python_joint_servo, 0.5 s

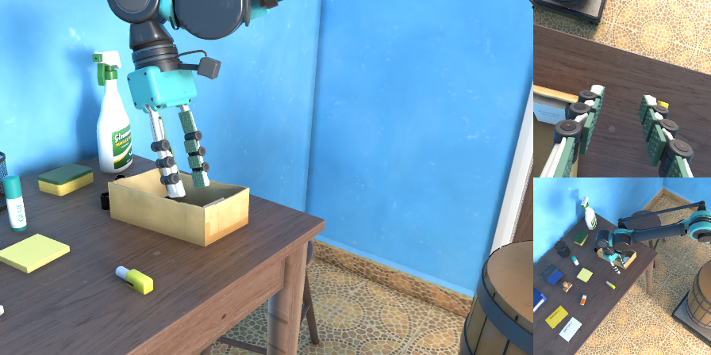R joints -34 39 111 11 106 32, 751 381 144, -33 1 -94, -5 100 3, 40. Camera 285 831 402, 54 -76 -37, -80 -60 4
arm.servo_j([-0.590, 0.683, 1.931, 0.198, 1.842, 0.558])
arm.gripper.move(0.040)

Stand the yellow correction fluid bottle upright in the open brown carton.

arm.servo_j([-0.628, 1.013, 1.824, 0.263, 1.913, 0.672])
